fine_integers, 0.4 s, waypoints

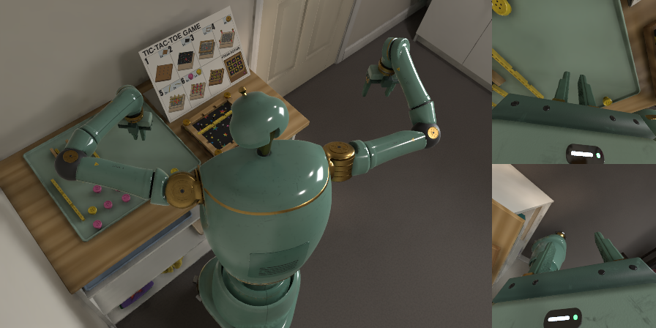R 404 -509 204, 1 0 -100, -17 -99 0, 75. L 456 353 92, 1 -1 -100, -29 -96 0, 17. Base. Camera -499 257 1386, 50 -17 -85, -23 -97 5
40444,-50933,20398,-31288,2667,-77,7525,45608,35349,9222,31027,-4635,92,1726,0,0,0

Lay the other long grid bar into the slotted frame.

40483,-50940,20359,-31297,2672,-67,7525,38943,49753,8987,31454,1401,-11,1726,4,14,1
